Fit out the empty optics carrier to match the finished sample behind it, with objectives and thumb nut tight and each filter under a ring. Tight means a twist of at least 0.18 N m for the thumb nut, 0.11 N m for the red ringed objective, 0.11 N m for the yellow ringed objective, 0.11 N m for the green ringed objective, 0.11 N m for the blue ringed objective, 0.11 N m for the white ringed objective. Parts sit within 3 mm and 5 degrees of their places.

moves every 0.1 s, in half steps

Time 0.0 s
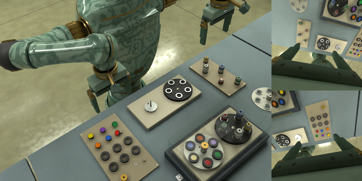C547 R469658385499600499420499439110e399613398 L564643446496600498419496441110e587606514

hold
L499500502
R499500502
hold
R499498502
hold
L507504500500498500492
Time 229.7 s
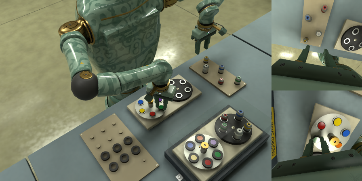C547 R511717423499600500408499538024e449641389 L565693487496600499419496441047e599637551

hold
hold
hold
R499500502503500499500
R501500503504500500500
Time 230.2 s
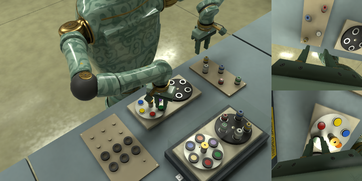C547 R511717423499600502408499538024e448641389 L565693487496600499419496441047e599637551

R501502503506500502500
R501502503508500503500
R501500503509500501500
R500500504509500501500
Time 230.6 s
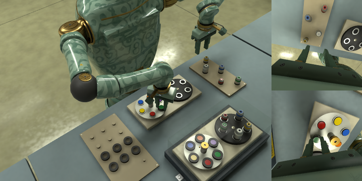C547 R512717424498600507408495538024e448643389 L565693487496600499419496441047e599637551

R500500504509500501500
R501500503509500501500
hold
R499500502502500501500
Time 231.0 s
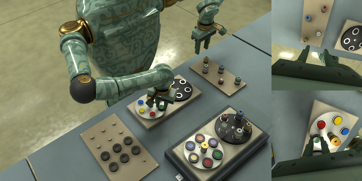C547 R512717424497599512408493538024e447644388 L565693487496600499419496441047e599637551

hold
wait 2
R498498499
hold
hold
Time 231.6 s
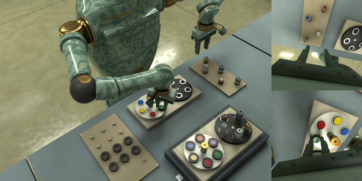C547 R511717424497599512408492538024e447644388 L565693487496600499419496441047e599637551

R500500500
hold
R498500499
R498500499
R500502500
R499502502
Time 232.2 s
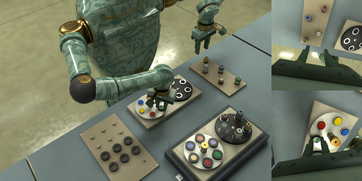C547 R511718424497599512408492538024e447644388 L565693487496600499419496441047e599637551

hold
hold
R500500500
R500502500
hold
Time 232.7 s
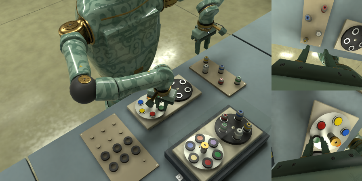C547 R511718424497599512408492538024e447645388 L565693487496600499419496441047e599637551

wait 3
R500502500
hold
R500502500
hold
R500504500
hold
R500500500
hold
hold
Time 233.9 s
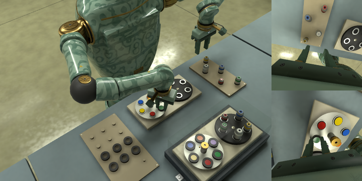C547 R511718424497599512408492538024e447645388 L565693487496600499419496441047e599637551

hold
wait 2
R500500500500500500515
R500500500500500500506
R499498502500500500496
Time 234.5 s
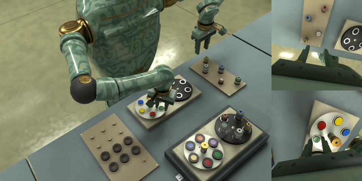C547 R512718424497599512408492538030e447645388 L565693487496600499419496441047e599637551

R499488502
R499476502
R500462500500500500496
R499448494500502500500
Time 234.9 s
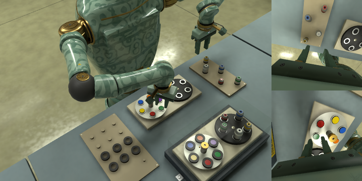C547 R512712424497599512408492538030e447642388 L565693487496600499419496441047e599637551

R480452480500510500500
R458462462497518501500
R442482449494522501500
R436502443494524501504
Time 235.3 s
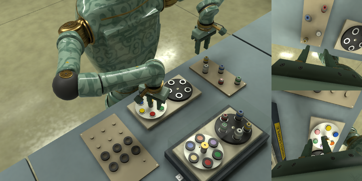C547 R502706415498599510414494550033e436637387 L565693487496600499419496441047e599637551

R436510441494526501500
R436510441493526500504
R435508438492526502500
R437508439493526503503
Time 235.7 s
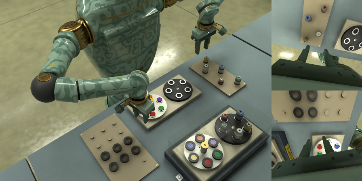C547 R489708401500600506425496567041e419638386 L565693487496600499419496441047e599637551

R437510439494526501500
R438514442494526501500
R449528454494520501500
R465540469494514501503
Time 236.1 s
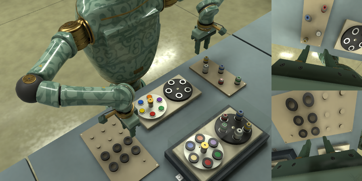C547 R477713389500600502438498578044e405640388 L564693487496600499419496441047e599637551

R481544481
R493542493
R497536501500502500500
R499528502
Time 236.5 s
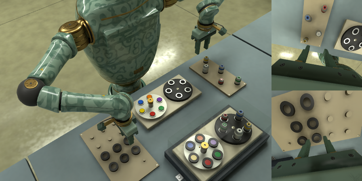C547 R475722388500600501440499580044e404644388 L565693487496600499419496441047e599637551

R500520500
R500514500
R499510502
R499506502
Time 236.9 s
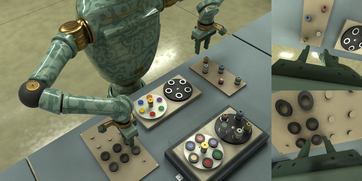C547 R475725388500600501440499580044e405646388 L565693487496600499419496441047e599637551

R500502500
hold
hold
R499500502500500500493
hold
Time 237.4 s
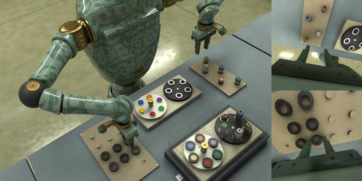C547 R475725388500600501440499580037e405646388 L565693487496600499419496441047e599637551

R500498500500500500493
R500498500
hold
hold
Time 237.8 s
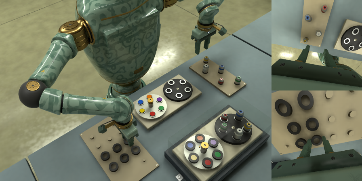C547 R475725388500600501440499580036e405646388 L565693487496600499419496441047e599637551

R499488502
R499472502
R500452500
R504440505
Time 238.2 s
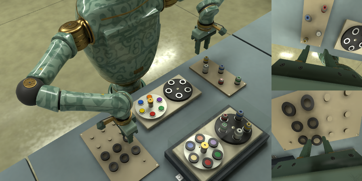C547 R475718388500600501440499580036e404644388 L565693487496600499419496441047e599637551

R519438526
R537446550
R551464565
R556484573e569486489
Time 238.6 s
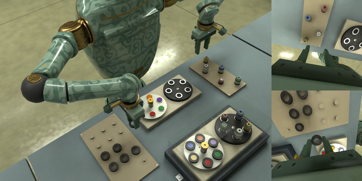C547 R484708399499600501440499580036e410639387 L565693487496600499419496441047e599637551

R556492576500498500500
R555492577
R555490577
R557488578
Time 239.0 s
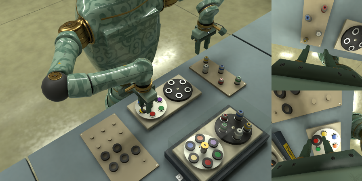C547 R496706415499600501439499579036e427637386 L565693487496600499419496441047e599637551

R555488577
R553490574
R547500565
R537510554
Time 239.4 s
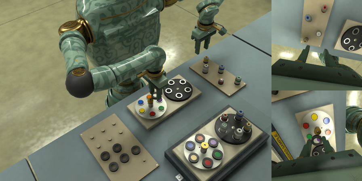C547 R507706431499600501439499579036e446637388 L565693487496600499419496441047e599637551

R526524538
R515534521
R506536509
R501530503
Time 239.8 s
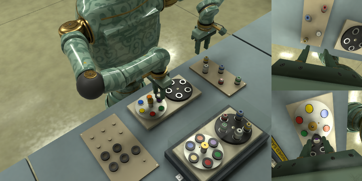C547 R510713435499600501439499579036e453642390 L565693487496600499419496441047e599637551

R500522500
R500516500
R500510500
R500506500
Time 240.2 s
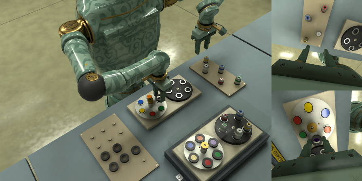C547 R510716435500600501439499579036e453644390 L565693487496600499419496441047e599637551

R500504500
hold
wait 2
R500500500
R500502500
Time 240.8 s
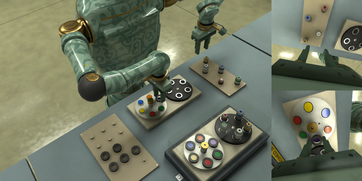C547 R511717435500600501439499579036e453645390 L565693487496600499419496441047e599637551

hold
R497502501
R497502501
R500504500
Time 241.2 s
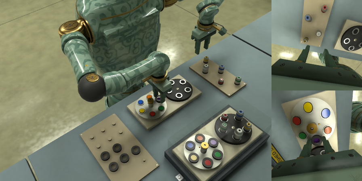C547 R510717435500600501439499579036e453645390 L565693487496600499419496441047e599637551

R500502500
R499502502
hold
R500502500
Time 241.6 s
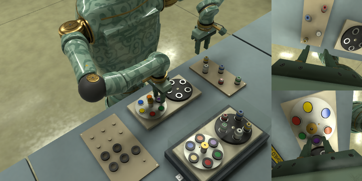C547 R510718435500600501439499579036e453646390 L565693487496600499419496441047e599637551

hold
hold
R499502502
hold
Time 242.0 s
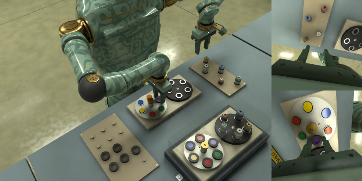C547 R510718435500600501439499579036e453646390 L565693487496600499419496441047e599637551

R500502500
hold
hold
R499502502
hold
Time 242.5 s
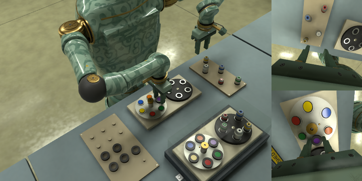C547 R510719435500600501439499579036e453646390 L565693487496600499419496441047e599637551

R499502502
hold
R499502502
hold
hold
hold
hold
R500502500
hold
R500500500
hold
R500498500
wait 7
R499498502498500499515
R499498502498500499506
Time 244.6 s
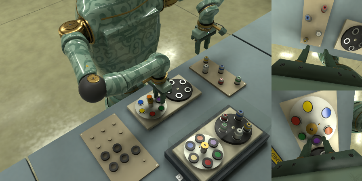C547 R510719435500600501439499579048e453646390 L565693487496600499419496441047e599637551

hold
hold
R500494500
R498482499
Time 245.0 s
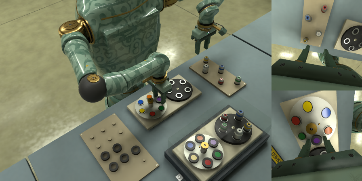C547 R510718435500600500439500579042e453646391 L565693487496600499419496441047e599637551

R499466497
R500448496
R492444486501492503500
R481452467501482503500
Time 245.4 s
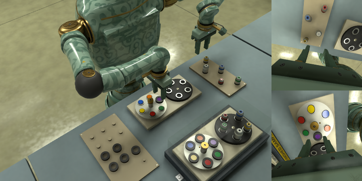C547 R510709433500600500437499578042e451639390 L565693487496600499419496441047e599637551

R472470451500474500500
R468490442500470500500
R469502440500468500500
R472504440500468500500
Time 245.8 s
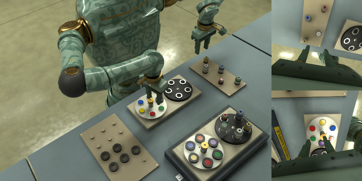C547 R504705421500600501422499563042e439635387 L565693487496600499419496441047e599637551

R472504440499468502500
R472504440497468501500
R472504440498468499500
R473504438500468500500
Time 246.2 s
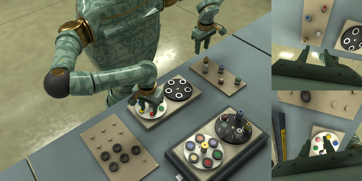C547 R497706408500600500409500542042e429634386 L565693487496600499419496441047e599637551

R473504438500468500500
R470504439500468500500
R468504438497468501504
R468506438497468501500
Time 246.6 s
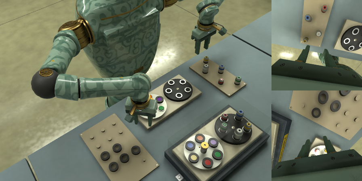C547 R491708395500600500402500519046e420633387 L565693487496600499419496441047e599637551

R470506439500468500497
R470508439500468500500
R473520445497470501500
R480536457497476501500
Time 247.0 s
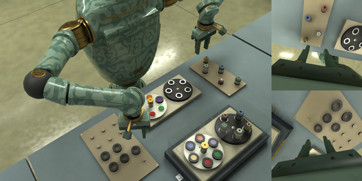C547 R484710382500600499400500495043e414634387 L565693487496600499419496441047e599637551

R488544471500484500500
R492544486500492500500
R495538497
R497532501
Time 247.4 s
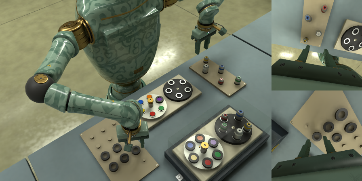C547 R482720378500600500401500487043e414639386 L565693487496600499419496441047e599637551

R500526500
R500520500
R500514500
R499508502
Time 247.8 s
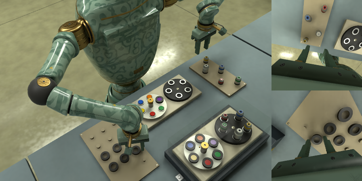C547 R482725377500600499401500487043e415641386 L565693487496600499419496441047e599637551

R499504502
hold
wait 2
R500500500
R499500497500500500493
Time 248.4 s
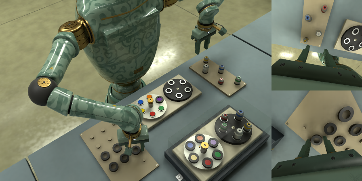C547 R482725378500600499401500487043e415642386 L565693487496600499419496441047e599637551

hold
R499500502500500500493
hold
hold
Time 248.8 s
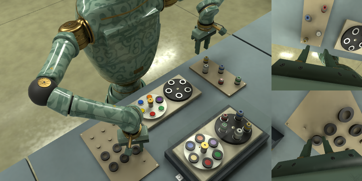C547 R482725377500600499401500487035e415642386 L565693487496600499419496441047e599637551

hold
R500488500500500500493
R500474500500500500504
R499456502
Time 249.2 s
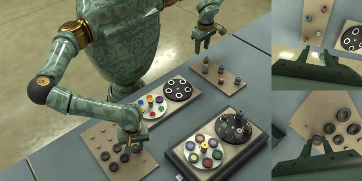C547 R482722377500600499401500487035e414641386 L565693487496600499419496441047e599637551

R500442507
R512438526
R523442545
R530460564
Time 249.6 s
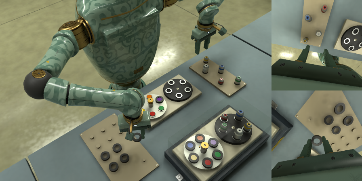C547 R485709384500600499401500487035e414634387 L565693487496600499419496441047e599637551

R536478575
R536486577
R536490577502500501500
R537490580
